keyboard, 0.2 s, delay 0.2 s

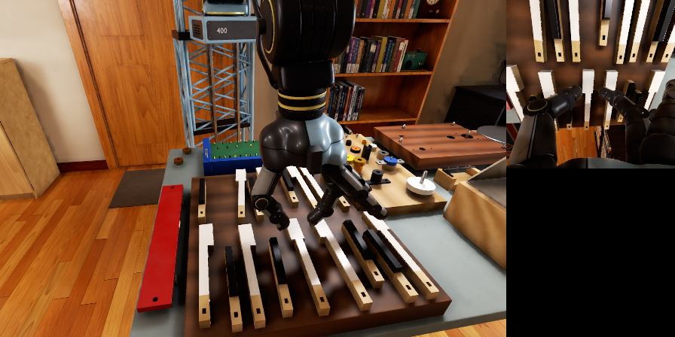R 78 286 337, 8 100 2, 99 -8 13, 29, tips 0 -28 176, 30 125 157, 0 25 178, -30 122 160. Camera 337, 1 51 86, 100 -1 0

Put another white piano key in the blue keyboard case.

> f10
